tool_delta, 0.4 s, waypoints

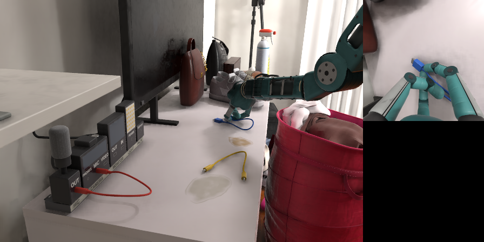R 185 389 1158, -20 82 54, 29 57 -77, 17, tips 0 29 104, 8 5 149, -10 6 150. Base. Camera 405, 0 33 94, 100 0 0

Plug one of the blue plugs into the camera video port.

R500500500500500500484t500500499i488493492m513493492 B500500500
